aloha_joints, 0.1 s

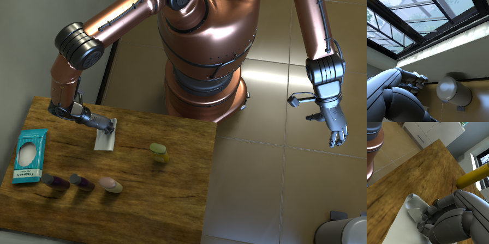R joints 77 60 -19 81 -127 -60 12, 106 -559 12, -1 0 -100, 77 64 -1, 0, tips 13 38 101, 17 47 104, 4 48 103, -10 46 102. L joints -48 62 -39 79 -4 21 32, 606 -63 292, 0 0 -100, -100 0 0, 81, tips 13 10 103, 18 -89 104, 3 -89 105, -11 -90 102. Torso joints 194. Camera 628 -536 1131, -30 19 -93, 58 81 -2
[-0.842, 1.089, -0.673, 1.383, -0.063, 0.363, 0.552, 1.00, 0.013, 0.010, 0.103, 0.018, -0.089, 0.104, 0.003, -0.089, 0.105, -0.011, -0.090, 0.102, 1.353, 1.039, -0.338, 1.415, -2.212, -1.048, 0.201, 0.00, 0.013, 0.038, 0.101, 0.017, 0.047, 0.104, 0.004, 0.048, 0.103, -0.010, 0.046, 0.102, 0.194]

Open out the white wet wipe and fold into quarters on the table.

[-0.842, 1.089, -0.673, 1.383, -0.063, 0.363, 0.552, 1.00, 0.013, 0.010, 0.103, 0.018, -0.089, 0.104, 0.003, -0.089, 0.105, -0.011, -0.090, 0.102, 1.352, 1.038, -0.338, 1.418, -2.211, -1.047, 0.200, 0.00, 0.014, 0.042, 0.100, 0.017, 0.043, 0.103, 0.004, 0.047, 0.104, -0.010, 0.046, 0.102, 0.194]
